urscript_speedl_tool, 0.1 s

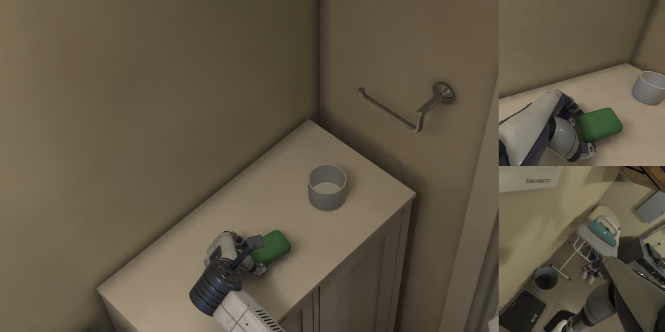R 451 1140 1303, 0 100 0, -74 0 68, 96, tips 15 -12 123, 21 106 124, 4 106 125, -13 107 122, -28 104 102. L -88 1377 877, 51 79 33, 53 0 -85, 33, tips 15 -13 124, 15 -78 125, 6 -44 74, -10 -40 66, -21 -39 60. Camera 1396, -5 78 62, 100 7 0

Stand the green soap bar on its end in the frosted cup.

speedl(in_tool([0.000, 0.000, 0.000, 0.00, 0.00, 0.00]), a=5) # right
rq_move(0) # right
set_thumb([0.000, 0.000, 0.000]) # right
set_index([0.000, 0.000, 0.000]) # right
set_middle([0.000, 0.000, 0.000]) # right
set_ring([0.000, 0.000, 0.000]) # right
set_little([0.000, 0.000, 0.000]) # right
speedl(in_tool([0.000, 0.000, 0.000, 0.00, 0.00, 0.00]), a=5) # left
rq_move(213) # left
set_thumb([0.019, -0.133, -0.070]) # left
set_index([0.021, 0.114, -0.082]) # left
set_middle([0.000, 0.000, 0.000]) # left
set_ring([0.000, 0.000, 0.000]) # left
set_little([0.000, 0.000, 0.000]) # left
